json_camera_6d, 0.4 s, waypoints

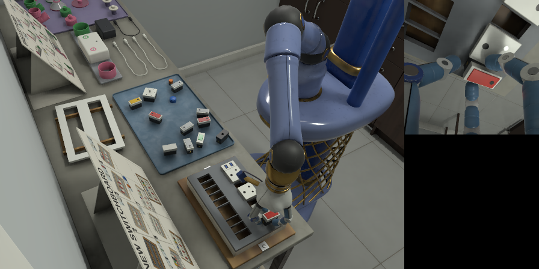R 170 218 960, -4 68 73, 87 -33 36, 34, tips 0 -23 147, 22 14 146, -22 13 147. Base. Camera 927, 5 -67 -74
{"arm": {"position": [0.170, 0.218, 0.960], "rotation": [-0.490, -0.651, 0.579, 0.870, -0.332, 0.364], "gripper": 0.034, "thumb": [0.000, -0.023, 0.147], "index": [0.022, 0.014, 0.146], "middle": [-0.022, 0.013, 0.147]}, "base": [0.000, 0.000, 0.000]}

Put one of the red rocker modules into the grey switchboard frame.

{"arm": {"position": [0.170, 0.217, 0.958], "rotation": [-0.490, -0.651, 0.579, 0.870, -0.332, 0.364], "gripper": 0.036, "thumb": [0.000, -0.025, 0.147], "index": [0.022, 0.013, 0.146], "middle": [-0.022, 0.013, 0.147]}, "base": [0.000, 0.000, 0.000]}
